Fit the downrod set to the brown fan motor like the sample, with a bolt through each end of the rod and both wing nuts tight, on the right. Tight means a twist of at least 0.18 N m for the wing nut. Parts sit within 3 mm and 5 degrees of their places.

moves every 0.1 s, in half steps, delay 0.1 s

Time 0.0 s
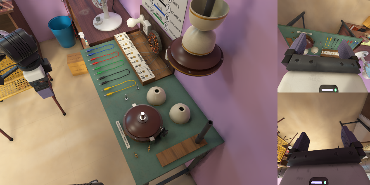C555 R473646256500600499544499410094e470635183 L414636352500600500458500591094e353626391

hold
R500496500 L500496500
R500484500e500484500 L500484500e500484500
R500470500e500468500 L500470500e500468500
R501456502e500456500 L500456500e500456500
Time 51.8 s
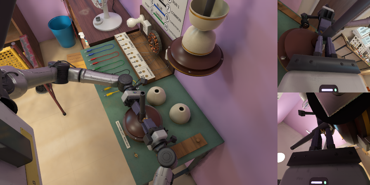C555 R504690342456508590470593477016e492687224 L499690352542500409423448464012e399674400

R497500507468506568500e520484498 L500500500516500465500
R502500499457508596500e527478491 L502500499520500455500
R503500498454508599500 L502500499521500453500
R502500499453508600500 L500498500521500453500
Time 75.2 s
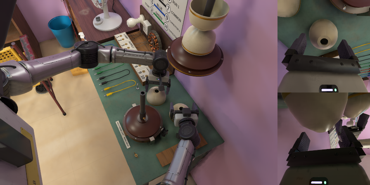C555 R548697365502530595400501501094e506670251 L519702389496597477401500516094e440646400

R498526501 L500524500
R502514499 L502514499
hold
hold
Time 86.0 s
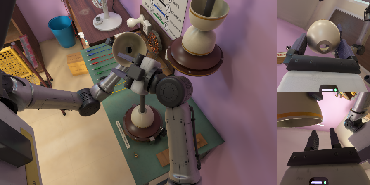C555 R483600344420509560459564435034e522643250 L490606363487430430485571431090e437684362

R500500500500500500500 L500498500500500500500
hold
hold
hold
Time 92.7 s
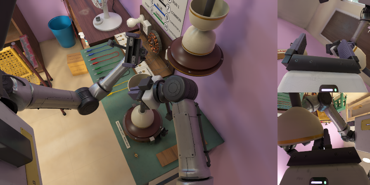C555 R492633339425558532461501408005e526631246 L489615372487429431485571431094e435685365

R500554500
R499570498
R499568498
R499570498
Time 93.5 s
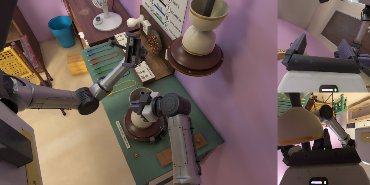C555 R492656339425558532461501408005e524643243 L489615372487429431485571431094e435685365

R500528500
R500518500
R500512500
R500506500
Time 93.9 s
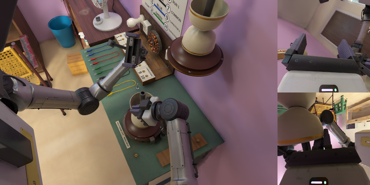C555 R492663339425558532461501408005e522647243 L489615372487429431485571431094e435685365

hold
hold
R500504500498502501515
hold
hold
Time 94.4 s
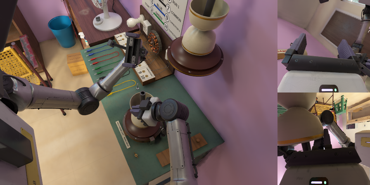C555 R492663339425558533461501408005e522647243 L489615372487429431485571431094e435685365

hold
hold
hold
R500500500
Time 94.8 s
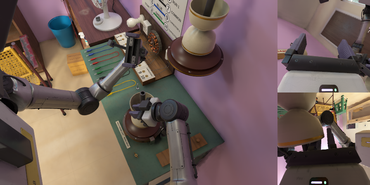C555 R492664339425558533460501408020e522647243 L489615372487429431485571431094e435685365

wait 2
R501480495500500500532 L498518508507500512460
R506460487 L498536515516498523460
R513456483500500496500 L495546524521496532460
R522468478499500491500 L495548524522494533500
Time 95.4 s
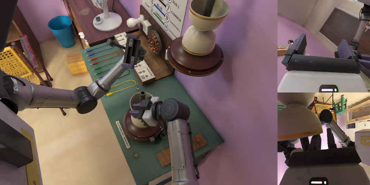C555 R492660338425558533460501408020e523645242 L489618373492432427480573434094e431686368

R541486471500502484500e514466468 L497550525522494533460
R559504462499504475500 L498552524522496533460
R572520457498506469500 L497556523522496533460
R577526454497506464500 L499558522524496532468
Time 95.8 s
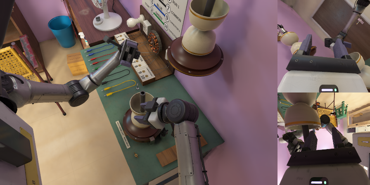C555 R500656332433566534459505409050e526639236 L488628379510445417464575445060e420685377

R578528456496506463500 L499558522524496532500
R576524459501500462500 L500562523524496532500
R549516473521468462500 L502566522526498531500
R517506490538430459500 L502568520526498531500
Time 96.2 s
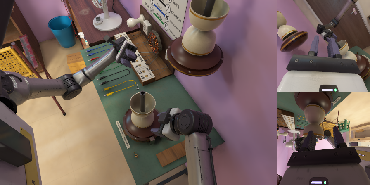C555 R516662323453581535459515410052e528634226 L488641383524463410447573456028e410683386

R501502502545410459500 L502572520526500531500
R499498503545406459500e499506505 L502576520526500531500
R500500500547404458500e499506503 L506578518527500530500
R500498500548404460500e499508503 L509578515527500530500
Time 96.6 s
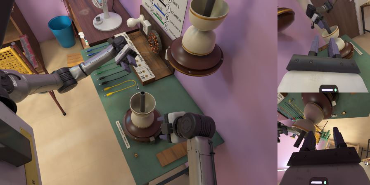C555 R519663322457583535521547414052e528636225 L488656388530487406432566469028e405680392

R498500501548406460500e498510504 L509574518527500530500
R499500503548406460500 L507568519527498530500
R501500502547406458500 L506562522527496530500
R500502500547406458500 L508560521527496530500
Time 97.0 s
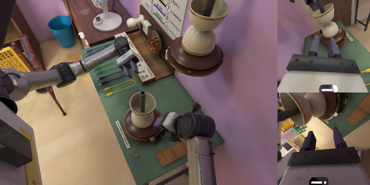C555 R519663322458584535579553469052e527638225 L490672391530512405418554481028e405676397

R500500500547406458500 L509554523526496531500
R500500500547406458500 L507550524526496531500
R500500500547406458500 L506546526526494531500
R501506502543412463500e499504503 L506542526526492529500
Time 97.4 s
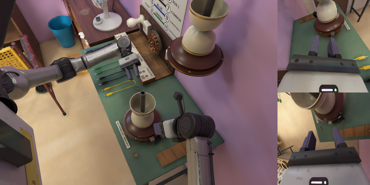C555 R519663322459584536587524543052e526641226 L491683396527535411408537487028e406671400

R510528513527442475500 L505540525526492529500
R519556524507478489500 L506538526526492531500
R521576532497496495500 L506536529526492531500
R522582533494500494500 L504534530526492529500
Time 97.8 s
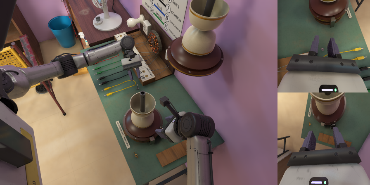C555 R521668325459584535562498578052e526643229 L492692401522557420403519487028e409667403

R521584532494502494500 L503530524523494526500
R516584527494502494500 L501526518517494520500
R512572521494502494500 L502516511512496512500
R508552516 L501508506506498506500
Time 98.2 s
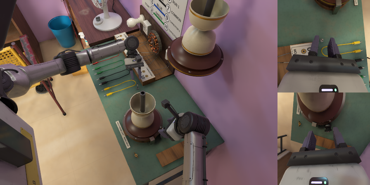C555 R525686331462587532562499578052e522649237 L493698407513571431401502484028e413664404

R504532511
R503516505499500498500
hold
R500500500
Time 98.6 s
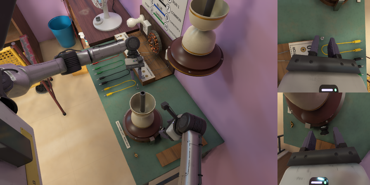C555 R526694334464588530563499578052e521651241 L493699408512574433402500483028e414663404

hold
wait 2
R497522502500502500500 L502514492
R494542506 L504530484
R490550506 L503534477
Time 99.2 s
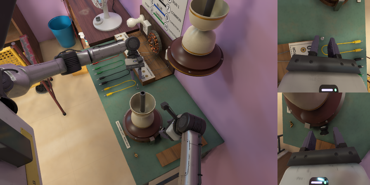C555 R526695334465588530563499578052e520652241 L493700407512574433402500483028e414664404

R491544505e492512510 L502526480
R494532506 L504520484
R498518504 L504520484
R498508501 L503516486
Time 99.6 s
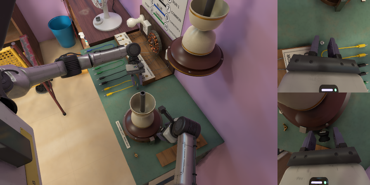C555 R524704335465588530563499578052e518655243 L494706403512573433402500483028e414667402

L501510490
hold
hold
hold
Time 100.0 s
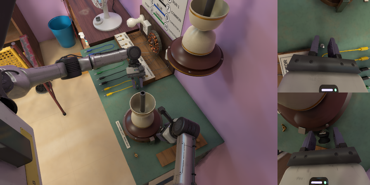C555 R524705335465588530563499578052e518656243 L494709401512573433402500483028e414668401

L500500500500502500500
hold
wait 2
R500500500498500501460 L500500500500500500472
R500500500498500501460
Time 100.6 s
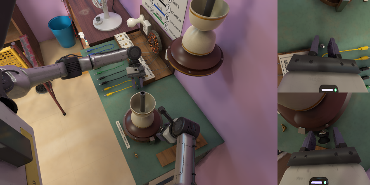C555 R524705335465588530563499577052e518656243 L494709401511574433401500484028e414668401

R500500500500500500460
hold
R500500500500500500460
R500500500500500500463
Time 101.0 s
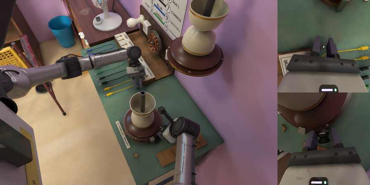C555 R524705335464589530563499577037e518656243 L494709401511574433401500484017e414668401

hold
hold
hold
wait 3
R505478497 L500478500
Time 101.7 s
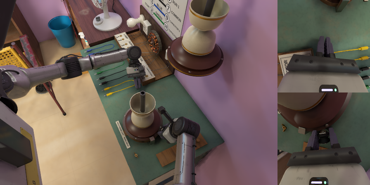C555 R524705335464589530563499578031e518656243 L494709401511573433401500484004e414668401

R510456494500502500500 L496460498
R509438492500506500500 L480462482504508500500
R502432492499510503500 L457478463504518500500
R490414492500518507500 L438492439503524498500
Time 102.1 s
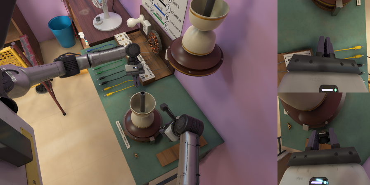C555 R526696334465589531566499576031e520653241 L492702398509575434401501487004e412667402

R483398494500526507500 L432498424501524497500
R482388501500528504500e522456482 L436494417496518498500
R485388509499526503500 L442490414492514498500
R486388520497522499500 L441496412493514500500
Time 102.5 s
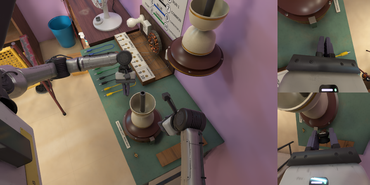C555 R523675333468587537578502563031e524646236 L478701382501575434400503502004e399670403

R483390526495520496500 L436504417497518502500
R478394534494518494500 L442514430498520504500
R475398536497516495500 L453522449500518504500
R466402537500512496500 L472530468500512504500
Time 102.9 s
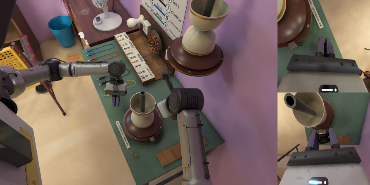C555 R519652339476589538586501551031e527634241 L466702366491573433401502515004e390673402

R453406535501510497500e501440544 L485532483501506502500
R441414533502508499500 L496528493
R438420532504506500500 L499518498
R444442527 L500508500
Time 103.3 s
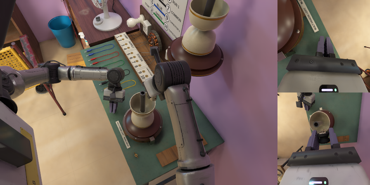C555 R508633346481589540590499544031e527622250 L464708363488574433402500519005e388675400

R456464519504502502500
R474488511
R490504506
hold
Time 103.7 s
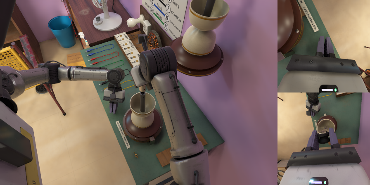C555 R500627350481588542590499543031e526618256 L464709363488574433402500518005e388675399

hold
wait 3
R502512499
R502522499
R502522499
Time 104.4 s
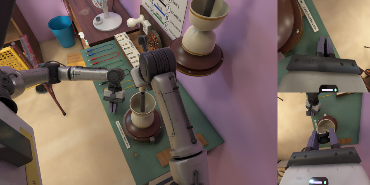C555 R501628350481588542590499543031e525619256 L464709363488574434402500518005e388675399

R500514500
hold
R500502500
hold
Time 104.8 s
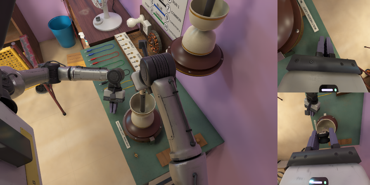C555 R501632350481588542590499543031e525621256 L464709363488574434402500518005e388675399

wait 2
R499508503502500499500
R499516505
R499520503
R498520501
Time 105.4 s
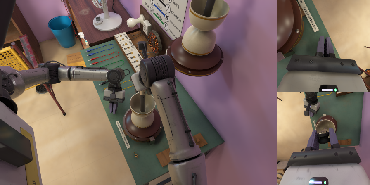C555 R501633350481588543590498543031e525622256 L464709363488574434402500518005e388675399

R500530500
R498542501499500498500
R498550501
R495550499
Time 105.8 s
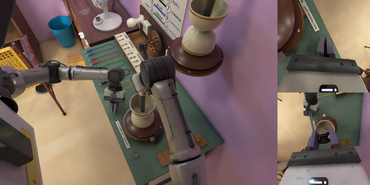C555 R501637351482588543590498543030e525623255 L464709364488574434402501518005e388675399

R495524496
R496520498
hold
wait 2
R495516496498500504500
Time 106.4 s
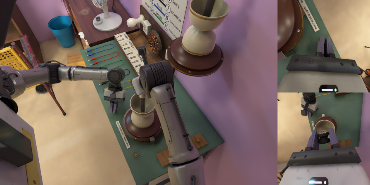C555 R501639351483588545590496543031e525626254 L464709363488574434402501518005e388675399

R495516496499500503500
R495514496501498502500
R495512496503498501500
R496508498503500501500
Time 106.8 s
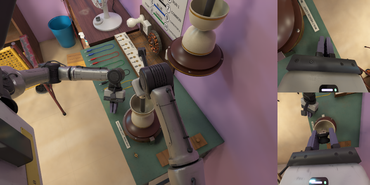C555 R501639350483587547590495543031e525627253 L464709363488574434402501518005e388675399

R496504498503500501500
R496500498505500501500
R496498498505500501500
R496500498505500501500
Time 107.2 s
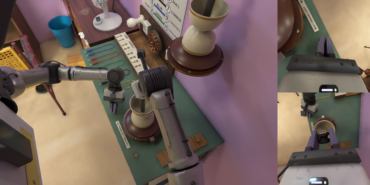C555 R501639350483585550590493543031e526628252 L464709363488574434402501518005e388675399

R499502498504498500500
R499506498
R500512500503500501500
R500514500501500502500
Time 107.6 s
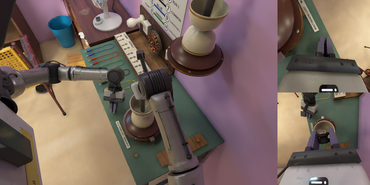C555 R501640350484584552590491543031e526629251 L464709363488574434402500519005e388675399

R497514499
R497512499
hold
hold
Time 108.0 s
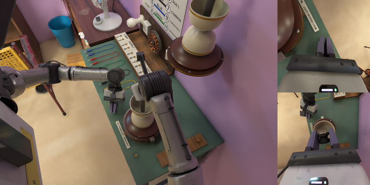C555 R501641350484584552590490543031e526630250 L464709363488574434402501519005e388675399

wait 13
R497508499499500503519 L497502499500500500523
hold
hold
hold
hold
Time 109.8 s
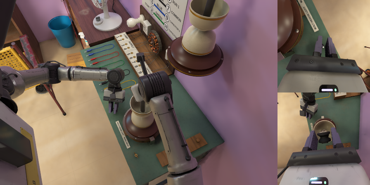C555 R500642350483584552590491544046e526631250 L463709363488574434402500518018e388675399

hold
hold
R500500500
hold
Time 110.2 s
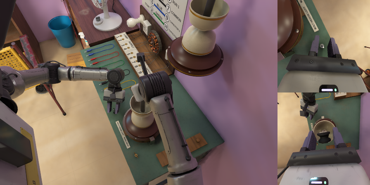C555 R500642350483584552590491543050e526631250 L463709363488574434402501518028e388675399

hold
R500476500500500500478 L500478500
R498456501 L501458502498500501500
R494452510502502499500 L502446508495496503500
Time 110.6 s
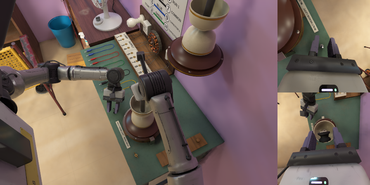C555 R500639350483584552590492543050e526630250 L463706363488574433402501519028e388675400

R486468523501504497500e498470524 L505446516489492504500
R468494547500508496500 L504442526480488505500
R451522571500514496500 L504438535472484507500
R438548579500518496500 L499432538469482507500
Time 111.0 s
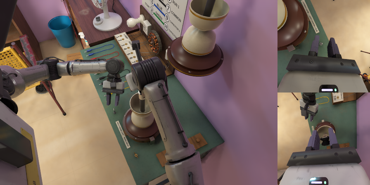C555 R496634356487584553591489539028e525624256 L464694367490566425401499512028e388672403

R435566571495520496500 L493430535466480506500
R439582546489524497500 L485422525466482502500
R445594521482526501500 L479416519465484500500
R451604499477528504500 L471410515464486498500
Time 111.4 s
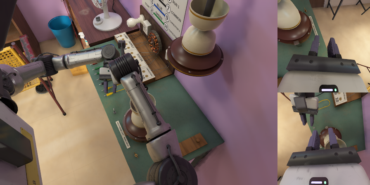C555 R483649369497587549596489525028e517627272 L462678373500546411400498499028e384669405

R456608484476528507500 L469408511465488495500
R458610481476530507500 L477412512464488494500
R459612482476530507500e467548519 L489418509461490493500
R463610492480530505500 L508424509462492495500
